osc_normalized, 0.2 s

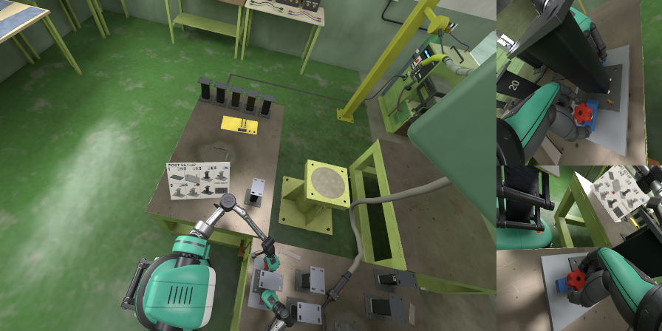R 565 39 68, 0 1 -100, -72 70 0, 34, tips 15 13 124, 15 80 125, 6 43 74, -10 40 66, -21 39 60. L 572 214 70, 0 0 -100, -61 79 0, 35, tips 15 -13 124, 15 -81 126, 6 -44 74, -10 -40 66, -22 -39 60. Base. Camera 278 17 1475, 3 54 -84, 98 16 14

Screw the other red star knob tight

[0.004, 0.000, 0.002, 0.002, 0.002, -0.012, 0.60, 0.000, 0.069, 0.000, 0.000, -0.072, 0.000, 0.000, 0.000, 0.000, 0.000, 0.000, 0.000, 0.000, 0.000, 0.000, -0.003, 0.002, -0.004, -0.001, 0.000, -0.012, 0.57, -0.001, -0.074, 0.000, 0.000, 0.079, 0.000, 0.000, 0.000, 0.000, 0.000, 0.000, 0.000, 0.000, 0.000, 0.000, 0.000, 0.000, 0.000]
